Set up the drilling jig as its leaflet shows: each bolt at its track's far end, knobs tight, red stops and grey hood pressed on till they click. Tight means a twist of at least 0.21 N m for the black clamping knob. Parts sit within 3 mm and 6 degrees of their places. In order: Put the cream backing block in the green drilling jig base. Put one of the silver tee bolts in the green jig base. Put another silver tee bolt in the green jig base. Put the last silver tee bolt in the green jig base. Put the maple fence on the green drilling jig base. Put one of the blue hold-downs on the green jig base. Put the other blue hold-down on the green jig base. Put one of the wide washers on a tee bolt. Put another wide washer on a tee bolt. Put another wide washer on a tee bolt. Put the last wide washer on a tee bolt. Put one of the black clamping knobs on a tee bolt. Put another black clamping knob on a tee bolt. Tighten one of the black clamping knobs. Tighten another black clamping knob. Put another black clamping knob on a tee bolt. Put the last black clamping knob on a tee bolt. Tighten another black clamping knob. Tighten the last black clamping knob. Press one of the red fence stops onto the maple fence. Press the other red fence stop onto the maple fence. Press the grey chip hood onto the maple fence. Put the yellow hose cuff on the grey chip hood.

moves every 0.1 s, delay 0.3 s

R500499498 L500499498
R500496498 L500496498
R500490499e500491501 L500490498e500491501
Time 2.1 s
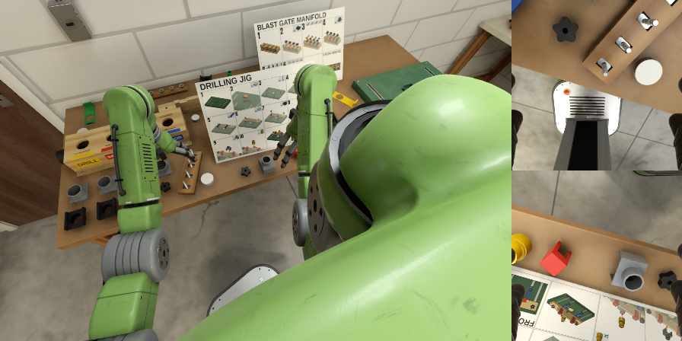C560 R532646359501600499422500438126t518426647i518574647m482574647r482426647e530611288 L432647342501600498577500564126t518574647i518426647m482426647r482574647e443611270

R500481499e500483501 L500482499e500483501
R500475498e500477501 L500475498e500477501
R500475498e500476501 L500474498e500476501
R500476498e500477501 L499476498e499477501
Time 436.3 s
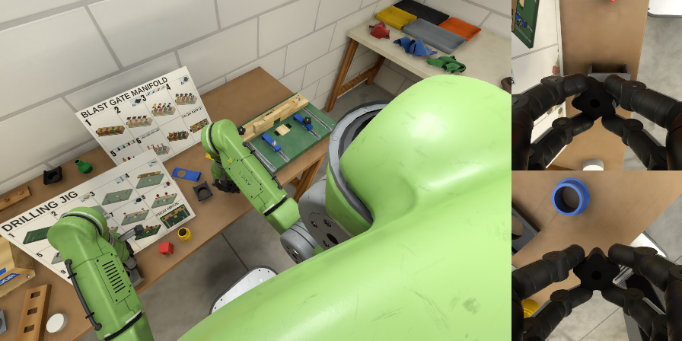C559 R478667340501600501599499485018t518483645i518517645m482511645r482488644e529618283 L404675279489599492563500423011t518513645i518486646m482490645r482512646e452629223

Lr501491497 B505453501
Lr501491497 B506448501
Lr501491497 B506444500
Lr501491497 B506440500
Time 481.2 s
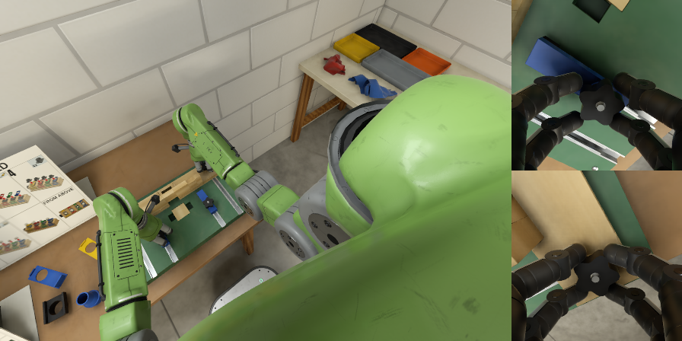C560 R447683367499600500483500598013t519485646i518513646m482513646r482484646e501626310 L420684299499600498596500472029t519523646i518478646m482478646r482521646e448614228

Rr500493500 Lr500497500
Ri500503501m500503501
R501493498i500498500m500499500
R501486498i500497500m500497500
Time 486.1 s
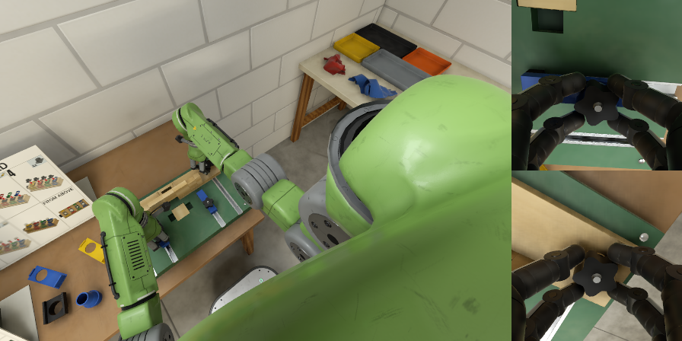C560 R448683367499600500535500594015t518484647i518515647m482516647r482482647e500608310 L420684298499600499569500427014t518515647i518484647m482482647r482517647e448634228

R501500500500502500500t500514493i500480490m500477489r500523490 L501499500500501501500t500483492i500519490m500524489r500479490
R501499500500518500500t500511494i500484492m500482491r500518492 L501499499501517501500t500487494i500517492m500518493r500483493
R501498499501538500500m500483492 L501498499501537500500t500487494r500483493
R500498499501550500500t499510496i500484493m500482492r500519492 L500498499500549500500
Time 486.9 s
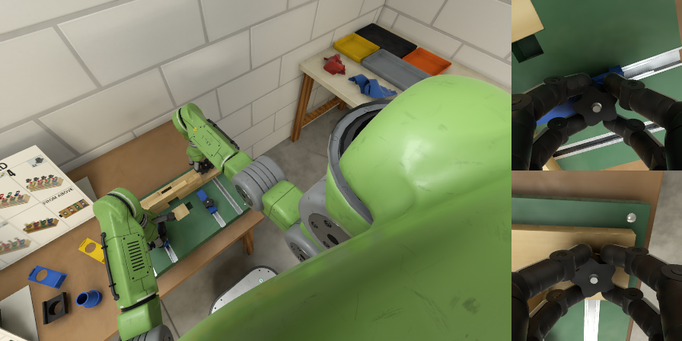C560 R448683368500600501579500561006t519489645i518511645m482511645r482484646e501610310 L419684297498600500521500402008t519512646i518488645m482487646r482514645e448633228

R499498500501554500500 L501498500500552500500
R499499501501553500500 L501498501500553500500e500490501
R499498502501553500500 L500499501500553500500
R499498502501553500500 L500499501501552500500
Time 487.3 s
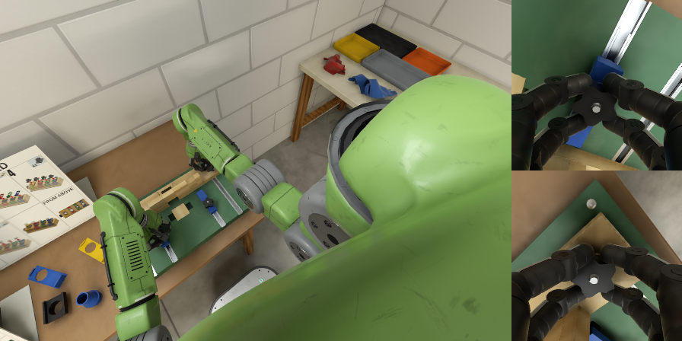C560 R450683368501600501597499478004t520491644i518511645m482511645r482485645e501614310 L418684298498600501440500420007t519512646i518489645m482487645r482513645e448630228

R499498502501554501500 L501499501501552500500
R500498503501554501500 L501499501500553500500
R500498503500554500500e499501502 L501499501500553500500
R500498503500553500500 L501499501500552500500
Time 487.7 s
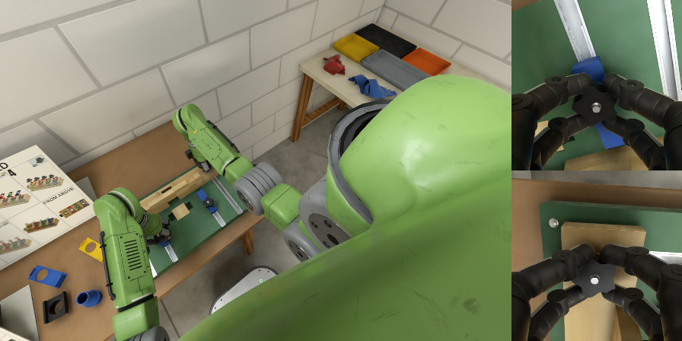C559 R451683368501600500562499421004t520491644i518511645m482511645r482486645e501616310 L418684299500600502403500475007t519512646i518489645m482487645r482513645e448628228

R500498503501553500500 L501499501500552500500
R500498503501553500500 L502498500500553500500
R501498504501553500500t499508496i500481491m500479489r500518491 L502498500500553500500t499488494i501518491m501518491r501482491
R501498504501554500500 L501498500500553500500t499489495i501517492m501517492r501483492
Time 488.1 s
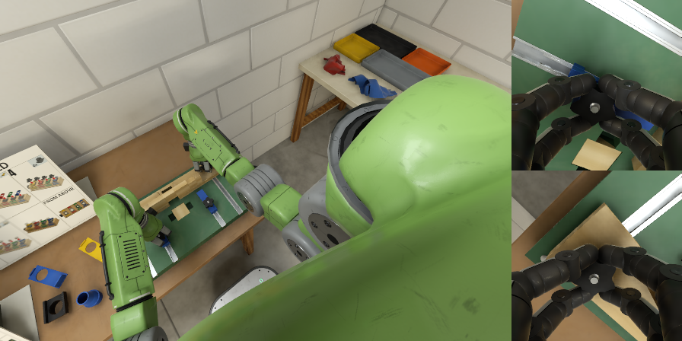C559 R451683366501600499488499401000t520494643i518509644m482509645r482490644e501618310 L417684300501600501413501549001t519508644i518491645m482490645r482510644e448625228

R501498504501554500500 L501498499500552500500i501518491m501518492r501482492
R502498503500553500500t498507496i500483491m500482490r500516491 L501498499501552501500t499492497i501514493m501514494r501487494
R502498503501553500500t498505497i500486493m500485492r500512493 L500497499501553501500t499493498i501513494m501512495r501488495e500490499
R502497502501554500500t498505497i500488493m500486493r500510494 L500498499500553500500t499495498i501510495m501509496r501490496
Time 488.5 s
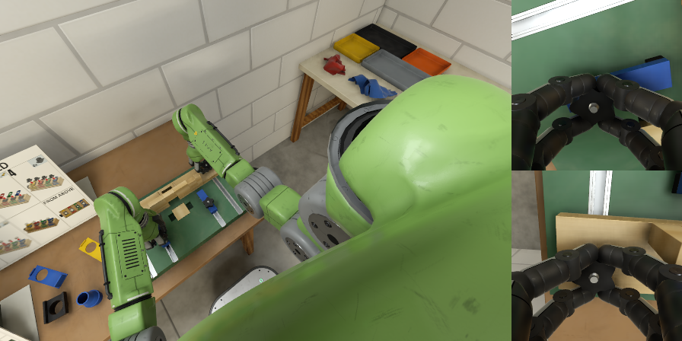C559 R450684365501600499422500438000t520495643i518508644m482507644r482492644e501621310 L418684300503600500472501596000t519506644i518492645m482491644r482509644e448623228

R503497502500554500500i500488494r500511494 L500498499500552501500t499497499i501507497m501506498r501493498
R503497502500554500500t498508497i500486493m500483492r500512494 L499498499501553501500t499499500i501505498m501503499r501496499
R503497501500555500500t498510495i500484491m500480490r500515492 L499498499501552501500t499500500i501503498m501501499r501498499
R503497500500556500500t498512494i500483490m500479489r500516491 L498498500500536501500t499501500i501502499m501499500r501499499
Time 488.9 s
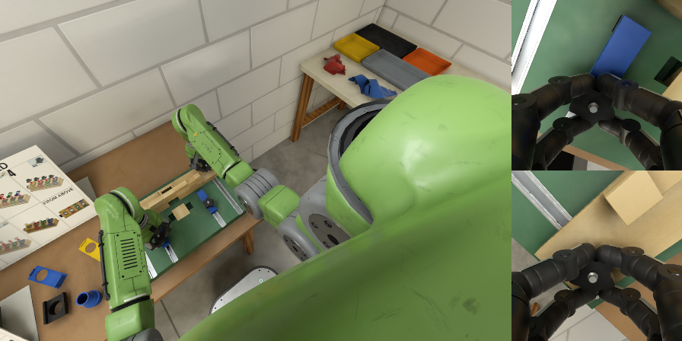C560 R449684365500600499400500510000t520492643i518507644m482509644r482492644e501623309 L420684300503600498546500589000t519507645i518491645m482491645r482510645e448619228

R502498499500554500500m500479489r500511493 L498498500500515501500i501502500m501498501r501499500
R501499499500539500500i500479488m500479488r500508494 Li501503500m501497501r501498500
R501498499501522500500 Lt498498499i501507498m501500499r501494498
Li501507497m501500499r501494498
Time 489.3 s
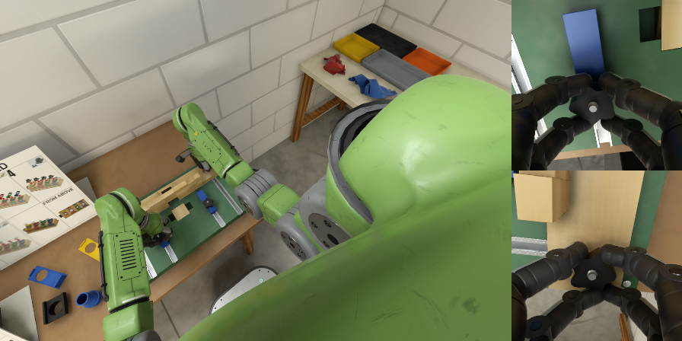C560 R448683366499600499434500575008t521485646i518510645m482510645r482501641e500624310 L420684299501600498588500547005t520509645i518488646m482491645r482512645e448617227

Li501506498m501499500r501495499
L498498501500502501500t499497499i501508498m501500500r501493498
L498498501500514501500t499496499i501509497m501502499r501492497
L498498501501528501500i501509497m502501499r501492497
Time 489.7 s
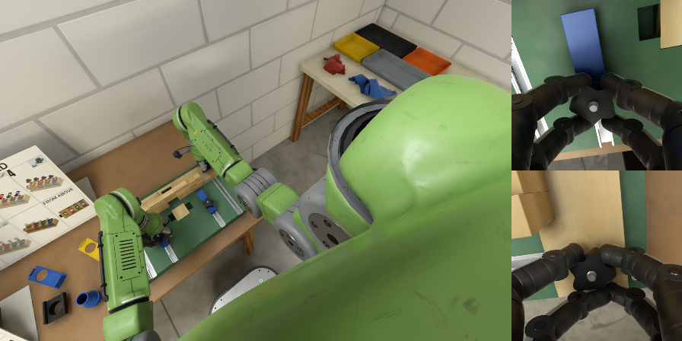C560 R448683366499600498447502585010t519483646i518509645m482513646r482504639e500625310 L420684299501600498588500547006t519510646i518488646m482491645r482512646e448617227

L498498501501525501500i502508497m502500499r502494498
L498498501500512501500t499498499i502506498m502498500r502496498
Lt499499500i501505499m501497501r501497499
L498498502i501505499m501496501r501497499
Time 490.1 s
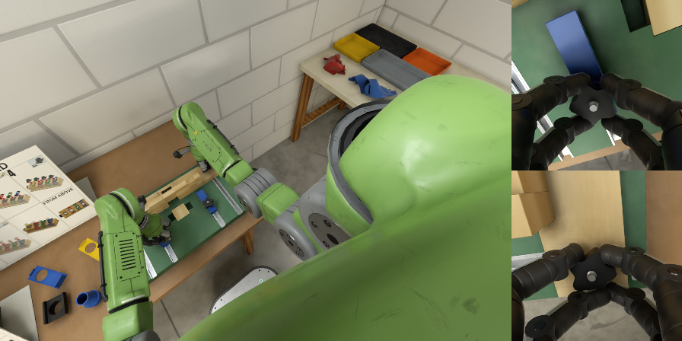C560 R448683366499600498447502585010t519483646i518509645m482513646r482504639e500625311 L420684299501600498598500522006t519510646i518487646m482491646r482512646e448616227

L498498502501502500500i502506499m501496501r502496499
L498498502501514500500i501505498m501496500r501497499
L498498502501528501500t498500500i501504499m501495501r501498500
L498498502501525501500i501504499r501498500
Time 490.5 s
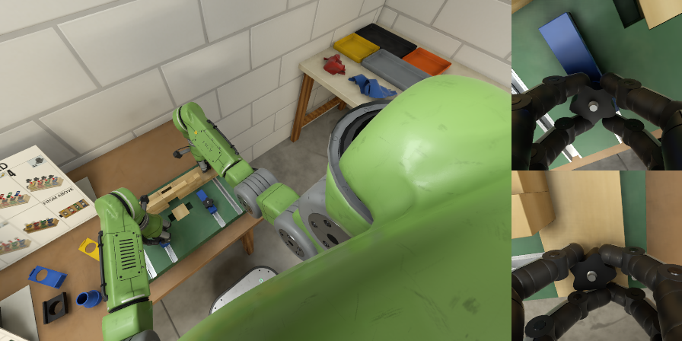C560 R448683366499600498447502585010t519483646i518509645m482513646r482504639e500625311 L420684299501600497598500519007t520510646i518486646m482492646r482513646e448616227

L498498502500512501500t499501500i501503500r501498500
L499498503500504501500
Lr500498499
Lt498499500i501506499r501494498
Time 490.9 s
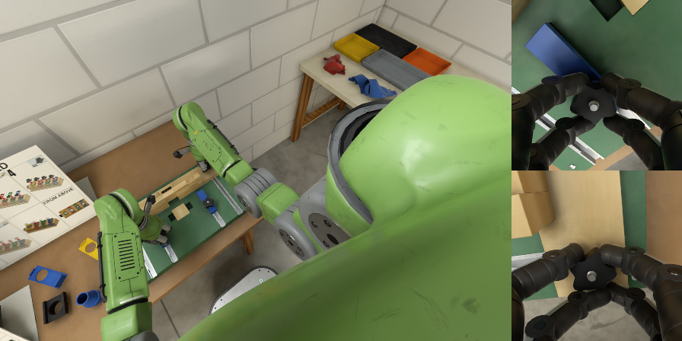C560 R448683366499600498447502585010t519483646i518509645m482513646r482504639e500625311 L420684298500600498600499490008t520510646i518486646m482493645r482514647e448615227

L499498503501508501500i501507498m501494501r501493497
L499498503501518501500t498498499i501507498m501494501r501493497
L499498503500516500500i501507498m501494501r501495498
L499498503500508500500i501507498m501494501r501495498
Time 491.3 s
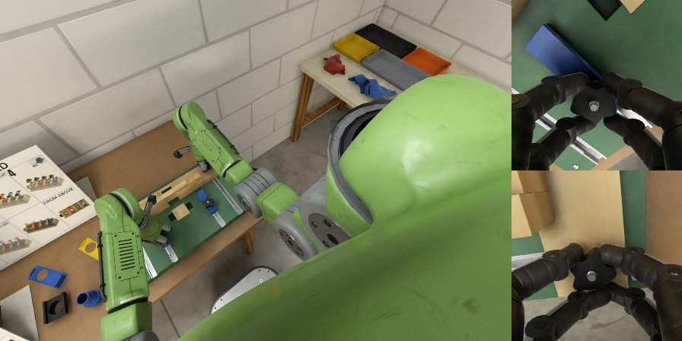C560 R448683366499600498447501585010t519483646i518509645m482513646r482504639e500625311 L420684298500600498599500486009t520510646i518486646m482493645r482514646e448615227

Lt498496499i501509497m501495501r501491497
Lt498494498i501512496m501498500r501488495
Rm500474487r500502497 Lt499494498i501512496m501499500r501488496
Rt499517493i500486491m500480490r500497499 Lt499498499i500505499r500496499
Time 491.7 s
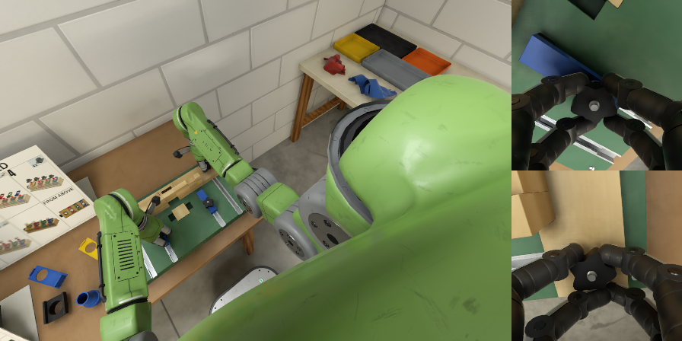C560 R448683366499600498447502585010t519482646i518509645m482513646r482504639e500625311 L420684298500600498596499472008t520510646i518486646m482494645r482514646e448615227

Rt499505497i500500497m500495497r500485504 Lt500501500i500499500r500501500
Rt499495500i500513501m500509500r500473507 Lt500502500m500498500r500502500
Rt499494501i500516502m500511501r500470508 Lt500502500i500498500m500497500r500502500
Rt499494501i500519502r500464509 Lt499503500i500497500m500496500r500502500
Ri500523503r500458510 Lt499506500i500494501m500492501r500504500
R501497498t500499500i500526503r500452510 Lt498513500i500486501m500480502r500510500
Ri500530503r500446509 Lt498516500i500481501m500474502r500510500
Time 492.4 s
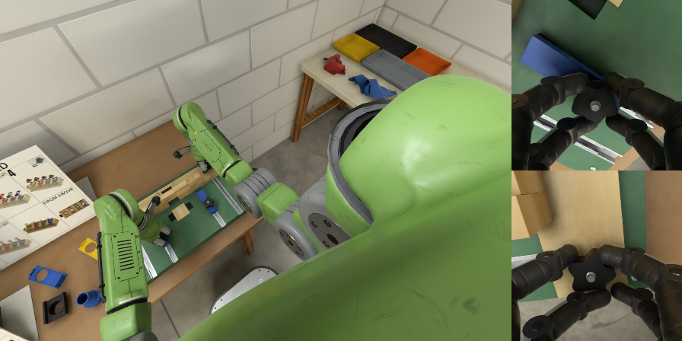C560 R448684366500600498448501585016t518476647i518508644m482523646r482504638e501625311 L420684298500600498596499471011t520513646i518486645m482494644r482517646e448615227

Ri500533503r500440509 Lt499509500i500484500m500470502r500506500
Ri500536503r500436508 Lt500502500i500495500m500471502
Ri500540503r500435508 Li500504500m500478502
Ri500543502r500433508 Lm500501501
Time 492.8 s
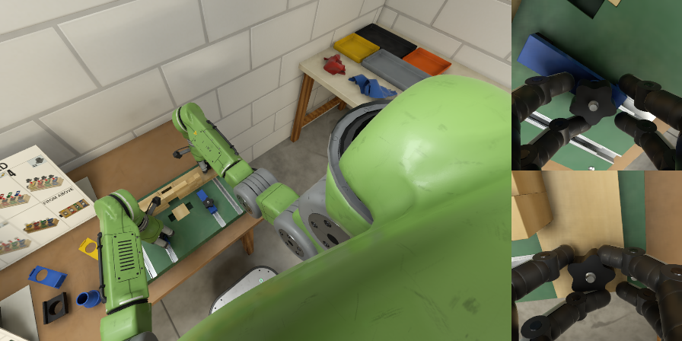C560 R448684366500600498448501585017t518475647i518508643m482524647r482504637e500625311 L421684298500600498596499471040t518527646i518471646m482486643r482525646e448615227

Ri500547502r500432508 Li500505500m500510501
Ri500549502r500431508
Ri500549502 Lm500506500
Ri500550502
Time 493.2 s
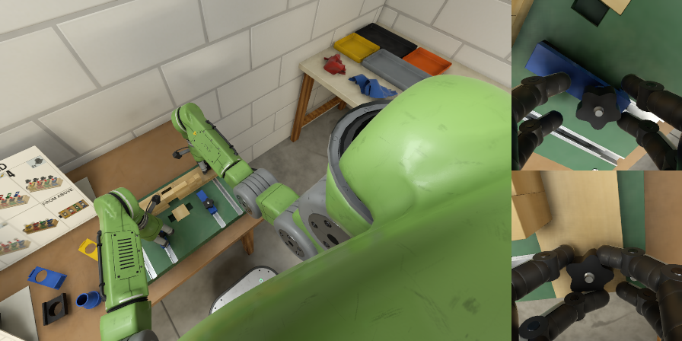C560 R448684366501600498448502585017t518475647i518508643m482524647r482503637e500624310 L420684298500600498596500471039t518527646i518472646m482465646r482526647e448614227

hold
Ri500551502
Ri500552502
Ri500553502
hold
Ri500554502
Ri500555502
Ri500556502
hold
Ri500557502
Ri500558502
hold
Ri500559502
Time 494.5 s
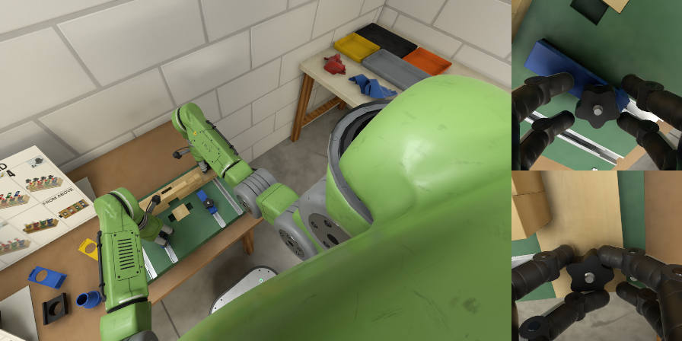C560 R448684366500600498447502585017t518475647i518508643m482524647r482503637e500625310 L420684298499600498596500471037t518527646i518474646m482473646r482526647e448614226

hold
Ri500514500
Rt499510497i500496499m500494498r500483506
Rt499517495i500476500m500483495r500516497
Rt500518493i500469497m500474490r500549487
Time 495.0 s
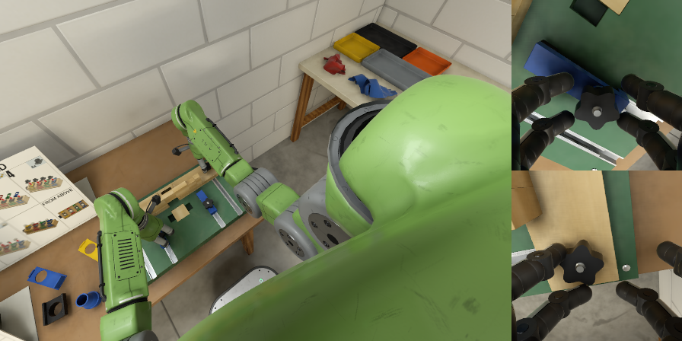C560 R447682367499600500453499588075t519469648i518560647m482524647r482478646e500624309 L420684298499600498596500471037t518527646i518474646m482473646r482526647e448614226

Rt500515494i500471496m500478491r500542484
Rt500515496i500480496m500483494r500524491 L500499501
R500490501t500509499i500499500m500491498r500513498 L501491500
R501480500t500505499i500508501m500495499r500506499 L501482499500498500500t500502500i500497500m500498500r500503500e501501498
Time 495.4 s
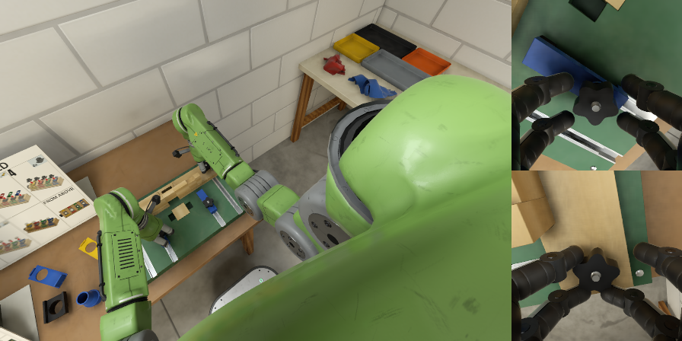C559 R448683366499600499455500589032t518484644i518532646m482510642r482489643e501625310 L420684299499600498596500471037t518527646i518474646m482473646r482526647e448614228

R509478486501500500500t500501498i500503500m500498498r500501498e509497487 L505482490499486500500t500503500m500497500r500504500e504503492
R520483465502499499500t500499498i500498499m500502499r500497498 L511489479498473501500
R530492447501497497500t500489502i500502500m500513502r500486501 L516495472497464501500i500498500
R532493441501495497500t500485503i500508502m500519504r500479503 L519497471497460500500e508509480
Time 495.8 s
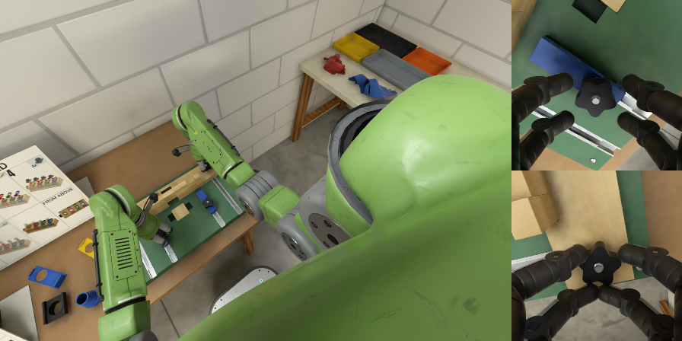C560 R448679365499600500456500590022t519488644i518527645m482507643r482494644e501625309 L420679298499600498597500474039t518528646i518472646m482472646r482527647e448614227

R532495441501490497500i500508502m500517504r500481504 L519499472497459499500e507511480
R532496443500485496500t500493501i500504501m500511502r500488502 L518500473497460499500
R532495444500477496500t500497501i500500501 L517501474497460498500
R532495445501470496500i500497500m500503500 L516501473497459498500
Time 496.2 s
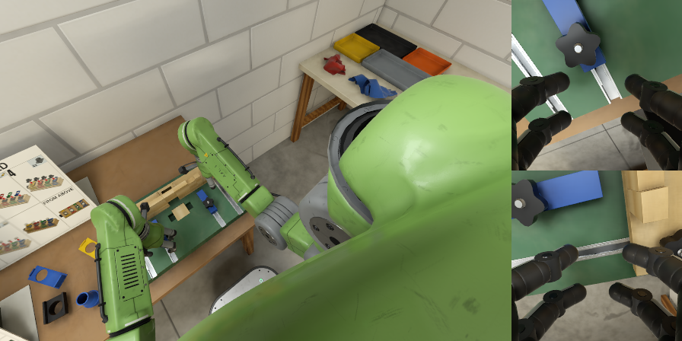C559 R461675345501600503451498587039t519476645i518530646m482521645r482479645e513628294 L427677289501600495596501527044t518530646i518470646m482470646r482530647e451616219

R532495444502467497500t500499500r500499500 L517500472498459498500
R531495443502465497500t500499500i500498500r500499500 L518500472498460498500
R531495443502465497500 L518500471498460497500
R531495445502466498500 L517500471499459497500
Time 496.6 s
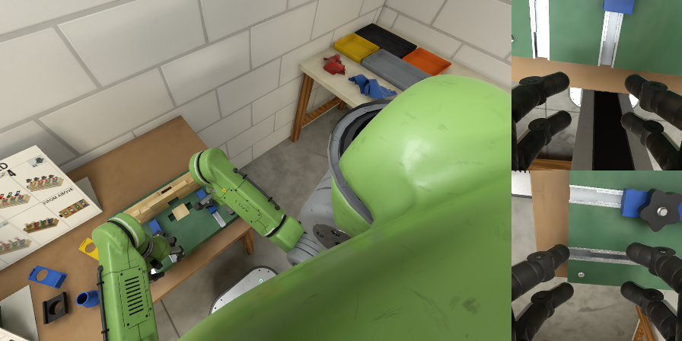C560 R476673318503600507420498560044t519471647i518531646m482529646r482471646e537628272 L434677276508600494558500581044t518530646i518470646m482470646r482530647e456620205

R528496451501470498500 L516500472499460497500
R523497459501475498500 L515499475499462497500
R516498471500482499500 L512499479499468497500
R510499483500488499500 L510500483499474498500
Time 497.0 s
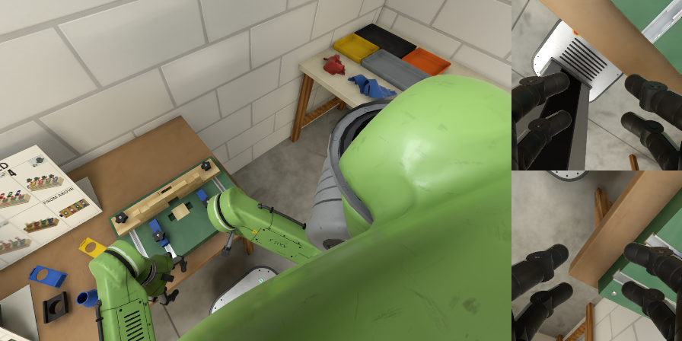C559 R489670296501599513401499517044t519470646i518530647m482530646r482470646e561623269 L441677265514599500503500600044t518530646i518470646m482470646r482530647e462620193

R505500492e506496506 L507501489500482499500e505530487
R502500497e501497501 L504500493500489499500e502531493
R500500499499499500500
L501500499
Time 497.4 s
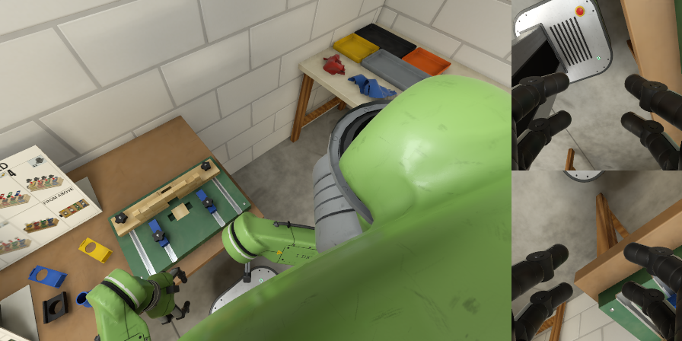C559 R494670288499599514400500498044t519470646i518530647m482530646r482470646e569620275 L445677257515599505467501594044t518530646i518470646m482470646r482530647e465620184

Re495521501
L500500500500500500500
Re495521502
R500502500 L500502500
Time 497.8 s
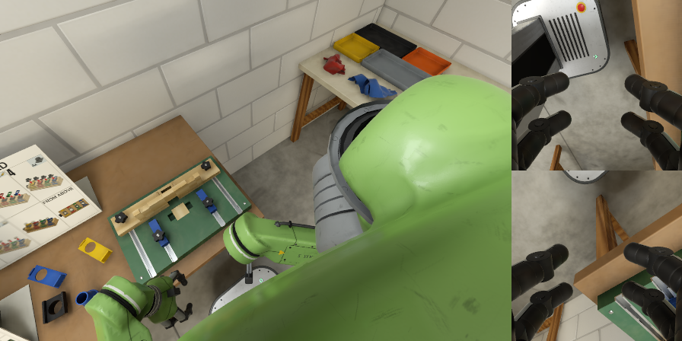C559 R495669287499599514400500497044t519470646i518530647m482530646r482470646e570619275 L446676256516599506461501592044t518530646i518470646m482470646r482530647e466627182

hold
hold
B500501500
B501505500
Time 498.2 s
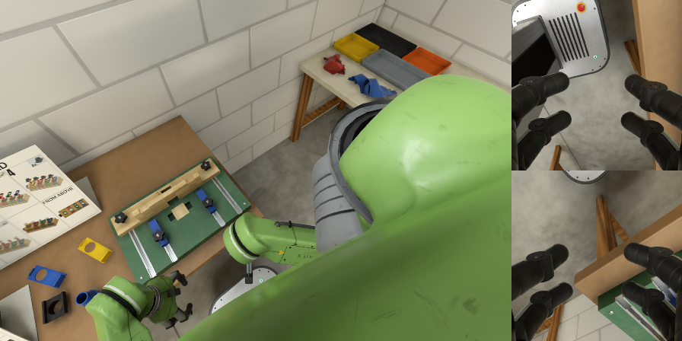C559 R494670287499599514400500497044t519470646i518530647m482530646r482470646e570619275 L446677256516599506460500592044t518530646i518470646m482470646r482530647e466627182

B502509500
B502513500
B502517500
B503521500
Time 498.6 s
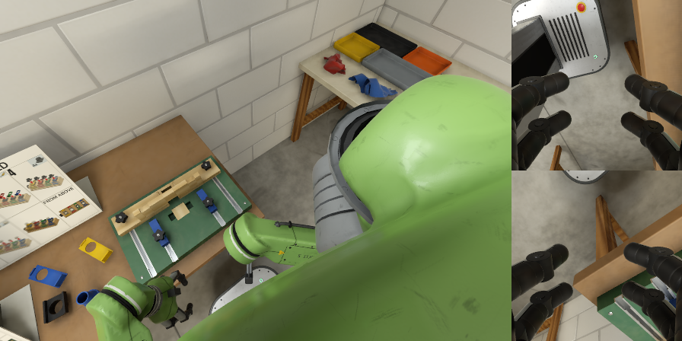C560 R494670287499599513400499497044t519470646i518530647m482530646r482470646e569619274 L445676256515599506460500592044t518530646i518470646m482470646r482530647e465627181

B504525500
B505528500
B505532500
B506536500
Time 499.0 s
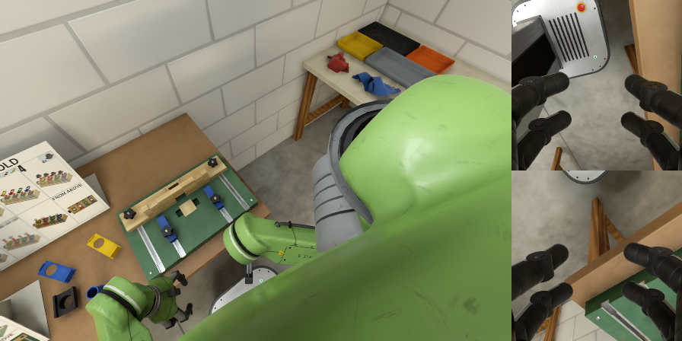C559 R494670287499599513400500497044t519470646i518530647m482530646r482470646e570619275 L445677256516599506460500592044t518530646i518470646m482470646r482530647e466627182

B507539500
B507542500
B507546501
B508549501
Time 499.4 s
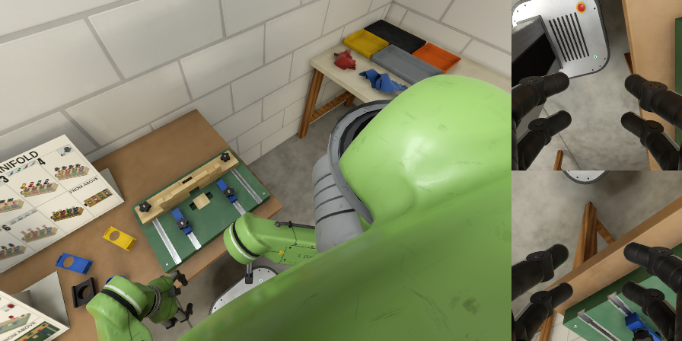C560 R494670287499599513400499497044t519470646i518530647m482530646r482470646e572619275 L445676256515599506461500592044t518530646i518470646m482470646r482530647e467627182

B509551500
B509554500
B509557500
B509560500
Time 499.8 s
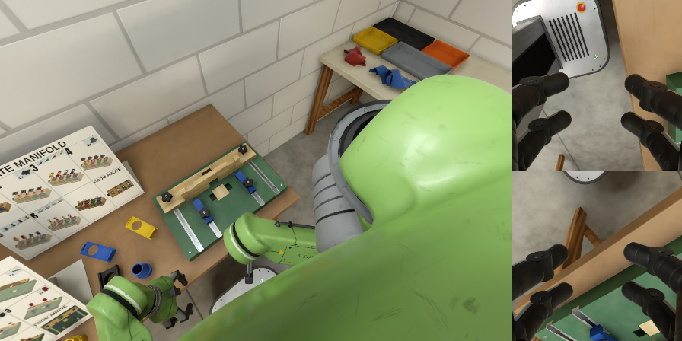C559 R494670287499599513400500497044t519470646i518530647m482530646r482470646e570619275 L445677256516599506461500592044t518530646i518470646m482470646r482530647e466627182

B510562500
B510563500
B511565500
B511567501
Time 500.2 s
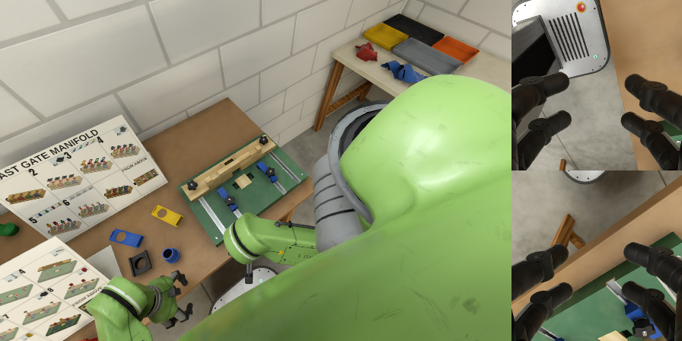C560 R494670287499599513400500497044t519470646i518530647m482530646r482470646e573619276 L445677256516599506460500592044t518530646i518470646m482470646r482530647e469627183

B511568501
B511569500
B511570500
B511571500
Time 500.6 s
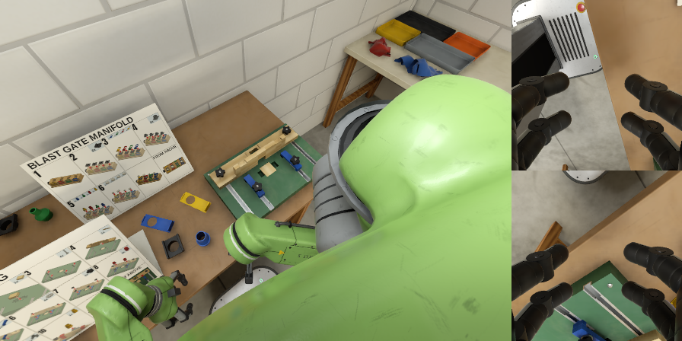C559 R494670287499599513400500497044t519470646i518530647m482530646r482470646e573619277 L446677256516599506460500592044t518530646i518470646m482470646r482530647e469627183

B511571500
B512572500
B512572501
B512571501
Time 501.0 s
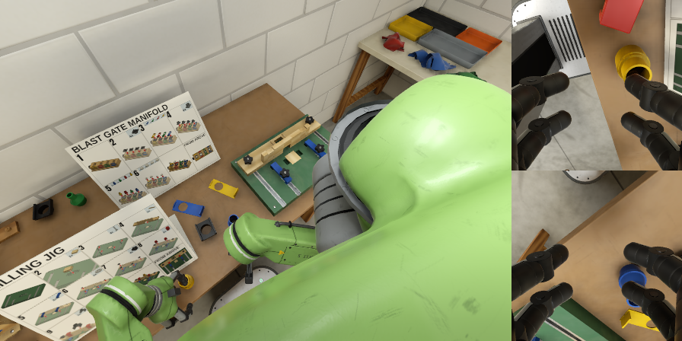C559 R494670287499599513400500497044t519470646i518530647m482530646r482470646e574619277 L446677256516599506461500592044t518530646i518470646m482470646r482530647e470627184

B511570500
B511570500
B511569500
L500500500 B511568500
